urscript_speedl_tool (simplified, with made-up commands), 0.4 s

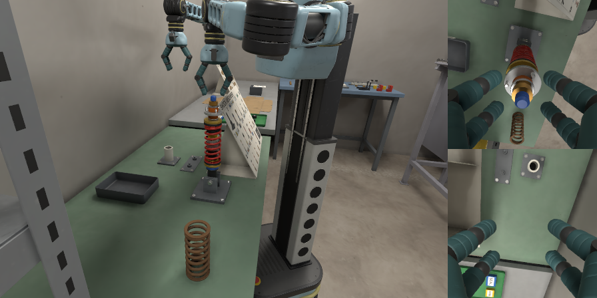R -189 112 1087, 0 100 0, -100 0 2, 50, tips 19 -33 131, 19 33 131, -19 33 131, -19 -33 131. L -27 147 793, 0 100 0, 100 0 0, 39, tips 19 28 131, 19 -28 131, -19 -28 131, -19 28 131. Base. Camera 511, 1 40 92, 100 -3 0

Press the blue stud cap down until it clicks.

right: speedl(in_tool([0.000, 0.000, 0.000, 0.00, 0.00, 0.00]), a=5)
right: rq_move(141)
right: set_thumb([0.000, 0.000, 0.000])
right: set_index([0.000, 0.000, 0.000])
right: set_middle([0.000, 0.000, 0.000])
right: set_ring([0.000, 0.000, 0.000])
left: speedl(in_tool([-0.114, -0.025, -0.109, 0.00, 0.00, 0.00]), a=5)
left: rq_move(127)
left: set_thumb([0.000, 0.017, 0.000])
left: set_index([0.000, -0.018, 0.000])
left: set_middle([0.000, -0.015, 0.000])
left: set_ring([0.000, 0.015, -0.001])
set_base([0.000, 0.000, 0.000])
